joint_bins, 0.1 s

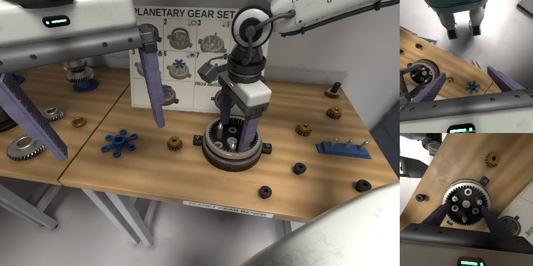R joints -39 135 33 115 -64 65 -38, 408 -268 903, 0 0 -100, 99 -11 0, 94. L joints 124 11 -92 91 123 -94 80, 373 -11 1062, 0 0 -100, 0 100 0, 128. Torso joints 293. Base. Head -27 46. Camera 142 -36 1263, 62 -31 -72, -45 -89 0

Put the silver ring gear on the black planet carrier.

127 128 128 128 127 126 129 202 128 128 128 128 128 128 128 255 128 128 128 128 128 128
